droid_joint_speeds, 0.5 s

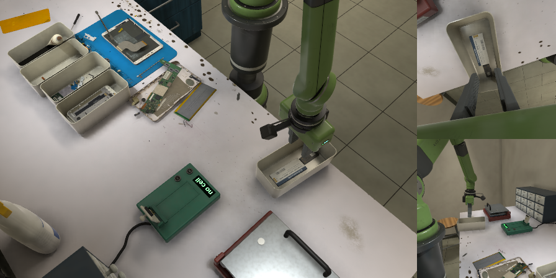R joints -57 43 111 5 34 45, 181 333 839, -12 2 -99, -14 -99 -1, 32. Camera 590 506 1533, -33 -40 -85, -75 66 -2

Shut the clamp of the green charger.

[0.38, 0.04, -0.26, -0.38, 0.15, -0.20, 0.81]
